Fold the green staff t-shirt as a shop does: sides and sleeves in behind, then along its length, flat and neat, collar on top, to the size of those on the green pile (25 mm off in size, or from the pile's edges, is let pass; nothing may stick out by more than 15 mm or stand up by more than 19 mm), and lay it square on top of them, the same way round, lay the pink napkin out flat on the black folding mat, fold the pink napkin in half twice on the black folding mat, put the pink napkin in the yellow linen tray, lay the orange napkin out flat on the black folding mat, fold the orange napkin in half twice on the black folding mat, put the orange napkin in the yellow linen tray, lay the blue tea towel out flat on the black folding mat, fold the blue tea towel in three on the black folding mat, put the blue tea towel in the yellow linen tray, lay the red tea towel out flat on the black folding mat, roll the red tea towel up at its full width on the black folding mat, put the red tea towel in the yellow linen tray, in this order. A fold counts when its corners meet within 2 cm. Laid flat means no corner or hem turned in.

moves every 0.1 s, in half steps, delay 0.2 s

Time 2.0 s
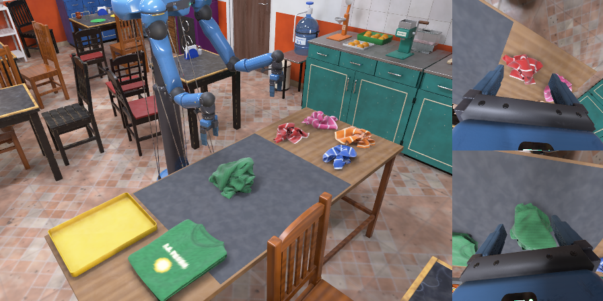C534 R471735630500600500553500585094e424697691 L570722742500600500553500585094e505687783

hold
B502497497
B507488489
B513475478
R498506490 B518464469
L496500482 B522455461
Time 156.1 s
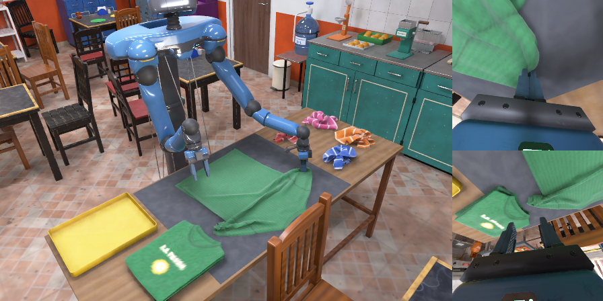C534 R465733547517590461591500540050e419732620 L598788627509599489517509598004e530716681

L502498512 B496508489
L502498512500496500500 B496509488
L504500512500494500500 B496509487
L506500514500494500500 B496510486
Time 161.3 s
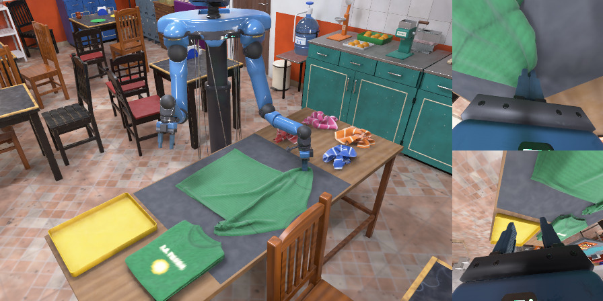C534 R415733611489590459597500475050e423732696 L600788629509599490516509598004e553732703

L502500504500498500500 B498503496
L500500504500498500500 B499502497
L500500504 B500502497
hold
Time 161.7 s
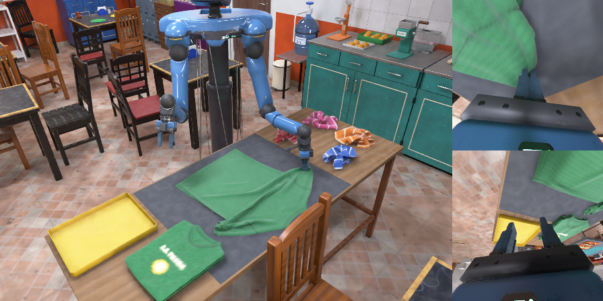C534 R414733613489590459596500473050e424732698 L600788629509599490516509598004e553733704

hold
hold
hold
R504502504502492500500
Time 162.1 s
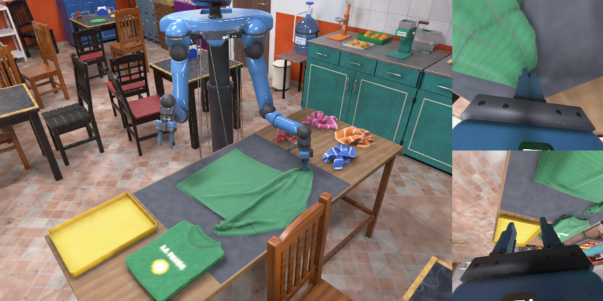C534 R414733613489590459596500473050e424732698 L600788629509599490516509598004e554733704

R512504510504484502500
R520508516504482502500
R528512522504482502500
R538514529504482502500
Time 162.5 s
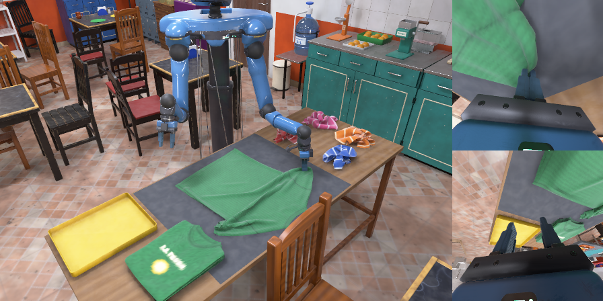C534 R416734614491591460598501480050e424732698 L600788629509599490516509598004e554733704

R545516535504482502500
R549520539506482502500
R551522545506482502500
R561524551504482502500
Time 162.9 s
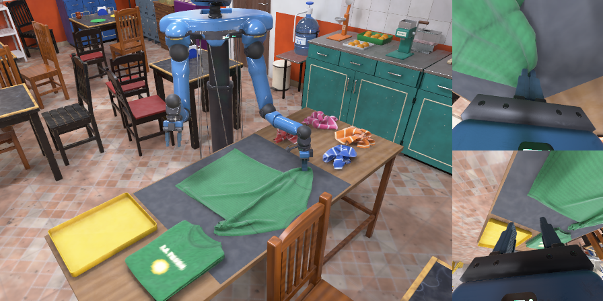C534 R424737621495592462600503494050e427734704 L600788629509599490516509598004e554733704

R569526553504482502500
R573528557506482500500
R575532561506482500500
R577536563504482502500
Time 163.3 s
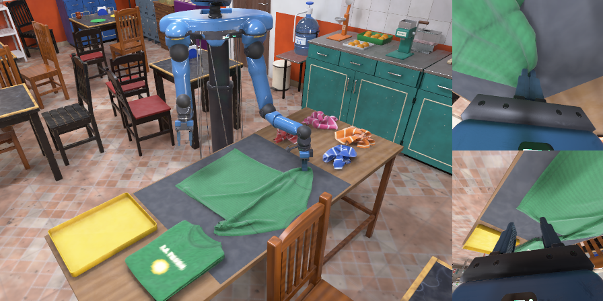C534 R439743632498594465600505508050e430738713 L600788629509599490516509598004e554733704

R579538565504482502500
R579536567506482500500
R577534567506482500500
R577534565506482500500
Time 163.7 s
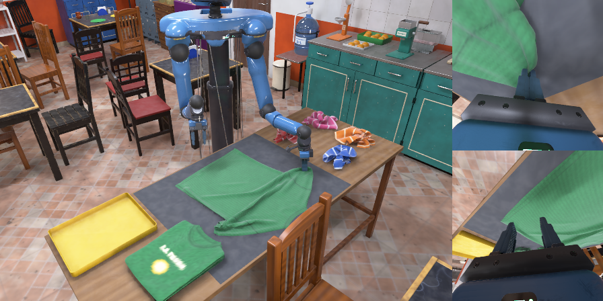C534 R456751646501595468597506522050e431740725 L600788629509599490516509598004e554733704

R579532563504482500500
R577530561504482502500
R575530559506482502500
R573528555506482500500
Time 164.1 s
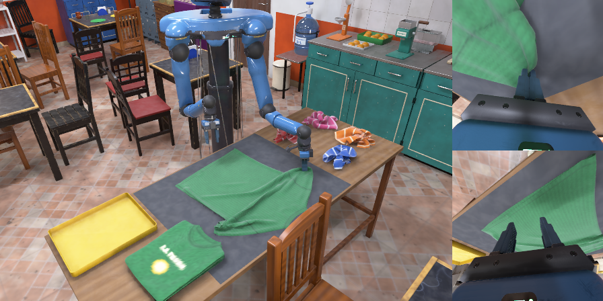C534 R473758660504596471593507535050e430741733 L600788629509599490516509598004e554733704

R571526553506482500500
R563524551506482500500
R555522547506480500500
R549520541506480500500
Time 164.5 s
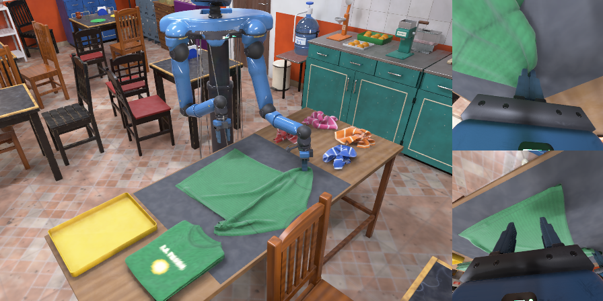C534 R489765673506597476588507548050e430741734 L600788629509599490516509598004e554733704

R545520535506482500500
R538518529504482502500
R530514524504482502503
R522508518506482500500
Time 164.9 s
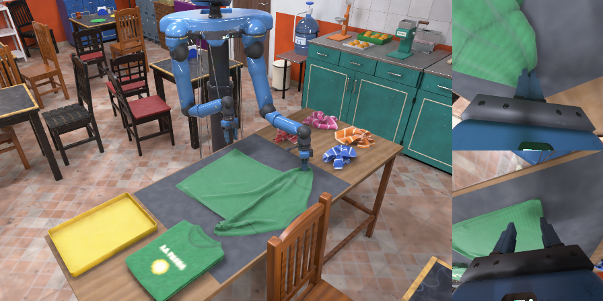C534 R500769681508598480580506560050e432741733 L600788629509599490516509598004e554733704

R514504512506484500500
R506500506502490500500
R502500502502496500495
hold
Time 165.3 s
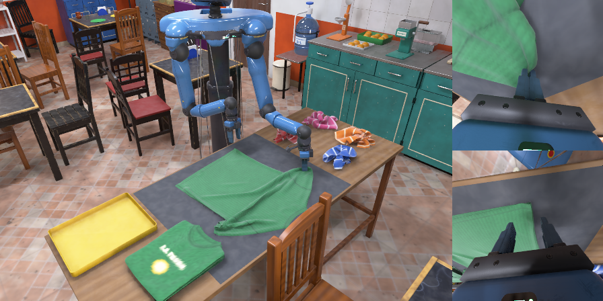C534 R504771685509598485571504570053e434740733 L600788629509599490516509598004e554733704

hold
hold
hold
hold
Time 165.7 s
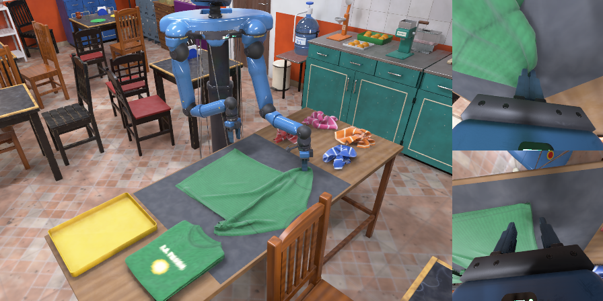C534 R504771685509599486571504571048e435740732 L600788629509599490516509598004e554733704

R502520504502500498496
R506542506504500496492
R506556508504502494500
R504560510504502492500
R502552506
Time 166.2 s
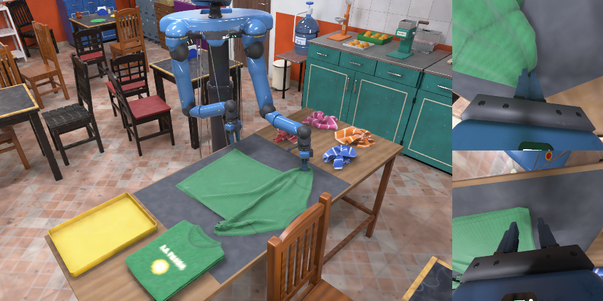C534 R505777685511599487571501570040e433741733 L600788629509599490516509598004e554733704

R500536502
R500526500
R500524500
R500518500
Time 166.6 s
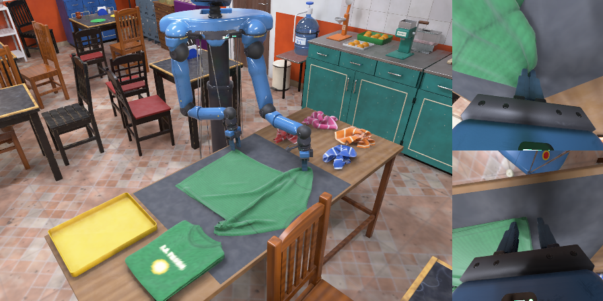C534 R505788686514598489572498570040e430741735 L600788629509599490516509598004e554733704

R500512500
hold
R500510500502498500494
hold
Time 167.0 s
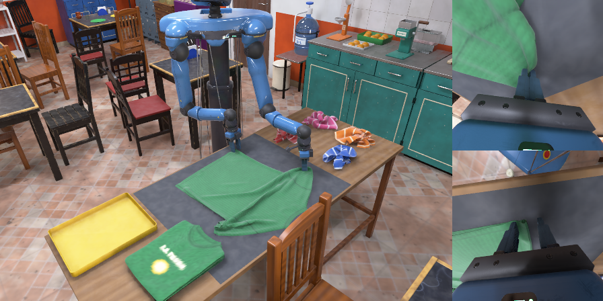C534 R505790686513598488572499570040e430741735 L600788629509599490516509598004e554733704

hold
R500510500500500498505
hold
R500510502
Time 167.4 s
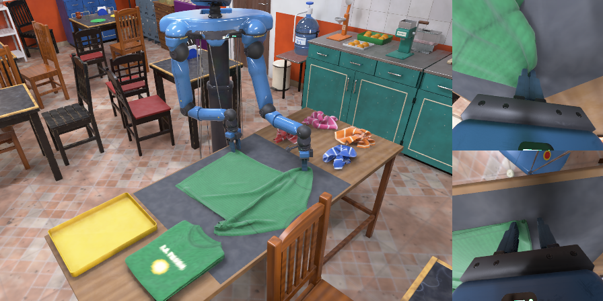C534 R505790686513598488571499570036e430741735 L600788629509599490516509598004e554733704

R500510502502500498494
hold
hold
R500510502502500500504
hold
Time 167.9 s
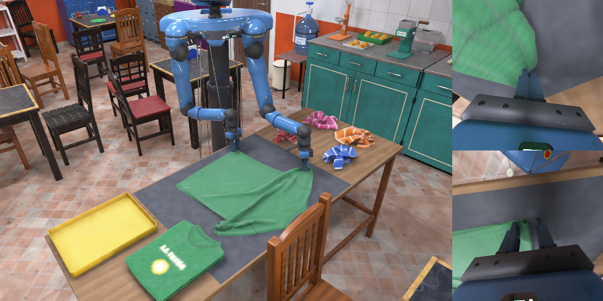C534 R505790686513598488571499570035e430741735 L600788629509599490516509598004e554733704

hold
R500510504502500498494
hold
hold
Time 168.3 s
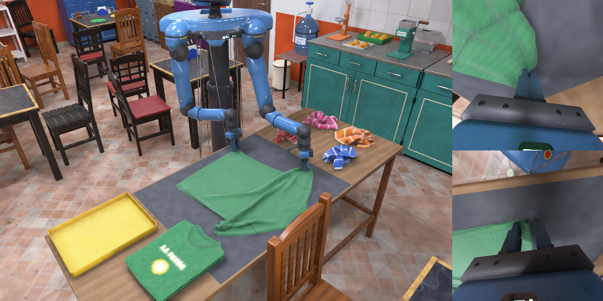C534 R505790686513598488571499570029e430741735 L600788629509599490516509598004e554733704

hold
R500510502502500498494
hold
R500510504502500500492
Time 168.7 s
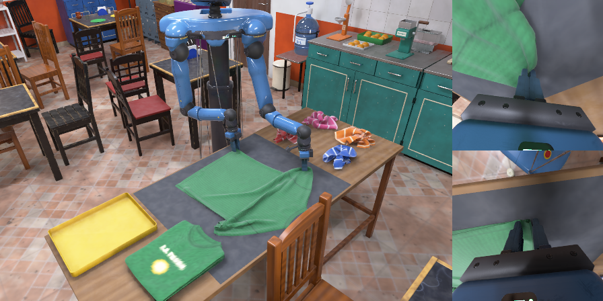C534 R505790686513598488571499570018e430741735 L600788629509599490516509598004e554733704

hold
R500510502502500500497
hold
R500510504502500498500
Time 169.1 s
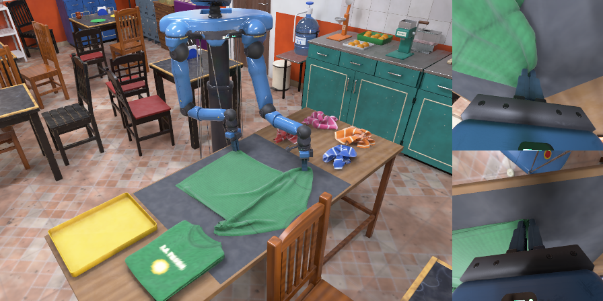C534 R505790686513598488571499570006e430741735 L600788629509599490516509598004e554733704

hold
hold
hold
hold
hold
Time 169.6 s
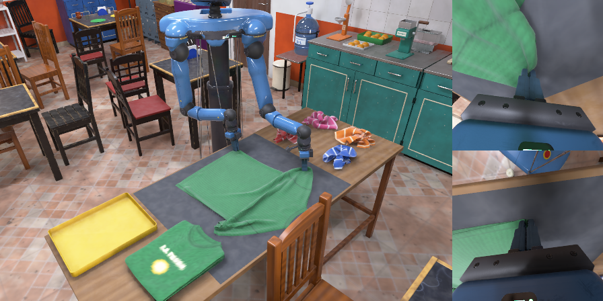C534 R505790686513598488571499570006e430741735 L600788629509599490516509598004e554733704

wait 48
R498500502 L498480496498508498500
R496488502 L494456492496516494500
R494474498500500500495 L490438490496520492500
R492464496 L484430488496520494500
R490464492 L478430482496520494500
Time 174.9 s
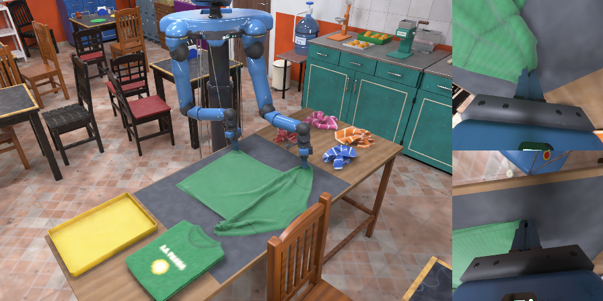C534 R505788686513598489571498570005e430741735 L599781628511599487524510597004e553733704

R486470490 L474438474496520494500
R484476488 L469446467496520494500
R484480486 L465452463496518494500
R482482484 L461456457494520492500
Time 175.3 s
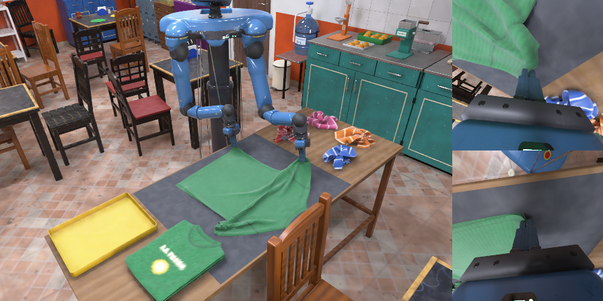C534 R502781684514598488571498570002e430741735 L594767623513597482539512591004e552733703

R480482484 L457460453494520492500
R478484482 L453466451496520494500
R478486480 L451468447496520494500
R476488480 L447472445494520494500
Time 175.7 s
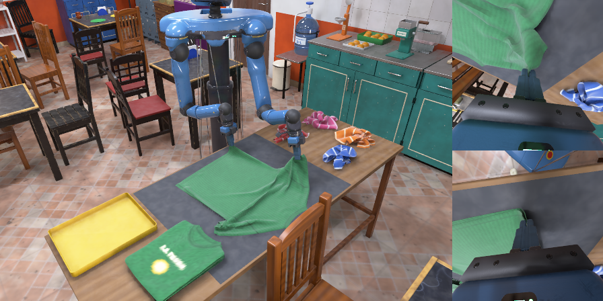C534 R498777681514598488571498570002e430741735 L585758614516596476552512584004e549731698

R476490480 L445476443494520494500
R476492480 L443482443494518494500
R476494478 L441488441494518494500
R474496476498500502500 L441496441496520494500
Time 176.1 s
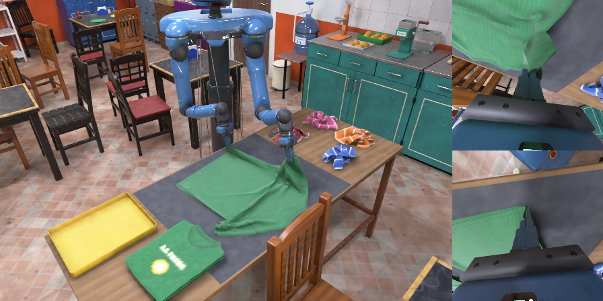C534 R493774676514598489571498570002e429741735 L573752601516594470565512575004e546728691

R474498476 L441500439496520494500
R474502478 L443506441494520494500
R474504480 L445510443494520492500
R476506480 L447514445494520492500
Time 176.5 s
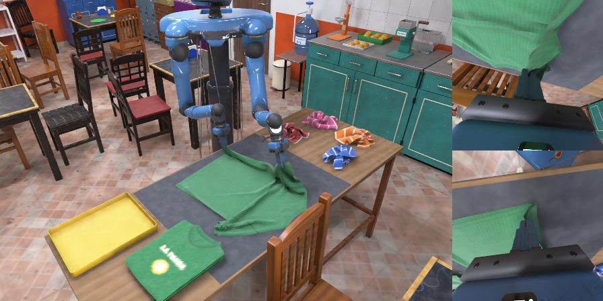C534 R487774671513598488571499570002e429741735 L559751588516592465576511564004e541725684

R478510480 L447518447494520494500
R480512482 L451526451494520494500
R482512484 L457534453494520494500
R482512486 L461538455494520494500
